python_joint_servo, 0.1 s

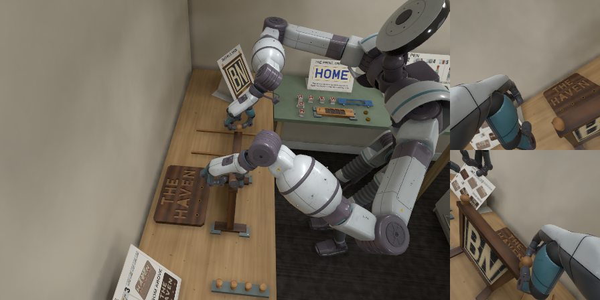R joints 117 32 -87 113 59 -81 73, 703 36 1101, 0 1 -100, 99 17 0, 10, tips 24 36 133, 26 77 135, 9 56 78. L joints 84 54 -36 98 62 -84 20, 795 369 1145, 1 -1 -100, -99 17 -1, 29, tips 24 -24 133, 25 -92 135, 9 -54 93. Torso joints 473. Base. Camera 859 1012 1994, -7 -69 -72, -100 8 2
right.servo_j([2.034, 0.560, -1.527, 1.967, 1.024, -1.406, 1.277])
right.gripper.move(0.010)
right.move_thumb(0.024, 0.036, 0.133)
right.move_index(0.026, 0.077, 0.135)
right.move_middle(0.009, 0.056, 0.078)
left.servo_j([1.465, 0.945, -0.635, 1.714, 1.079, -1.470, 0.341])
left.gripper.move(0.029)
left.move_thumb(0.024, -0.024, 0.133)
left.move_index(0.025, -0.092, 0.135)
left.move_middle(0.009, -0.054, 0.093)
torso.move(0.473)
base.move(0.000, 0.000, 0.000)

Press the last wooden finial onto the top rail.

right.servo_j([2.032, 0.560, -1.528, 1.967, 1.021, -1.406, 1.278])
right.gripper.move(0.000)
right.move_thumb(0.025, 0.050, 0.127)
right.move_index(0.028, 0.063, 0.129)
left.move_index(0.025, -0.093, 0.135)
